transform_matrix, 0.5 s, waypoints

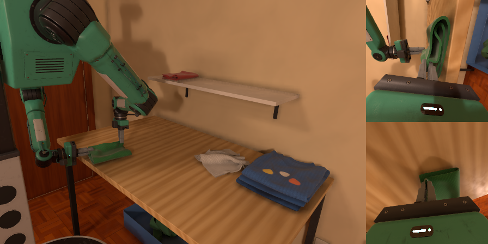R 450 124 50, -9 -12 -99, -19 -97 13, 4. L 280 138 37, 98 -19 -6, -3 13 -99, 5. Base. Camera -225 -965 584, 69 65 -32, 69 -72 4
right matrix: 0.977 -0.190 -0.092 0.450 -0.200 -0.973 -0.116 0.124 -0.068 0.132 -0.989 0.050; gripper: 0.004
left matrix: -0.195 -0.034 0.980 0.280 -0.973 0.134 -0.189 0.138 -0.125 -0.990 -0.059 0.037; gripper: 0.005
base: 0.000 0.000 0.000

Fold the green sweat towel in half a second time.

right matrix: 0.977 -0.188 -0.098 0.450 -0.199 -0.971 -0.130 0.133 -0.070 0.147 -0.987 0.037; gripper: 0.002
left matrix: -0.195 -0.061 0.979 0.281 -0.981 0.015 -0.195 0.148 -0.003 -0.998 -0.063 0.028; gripper: 0.002
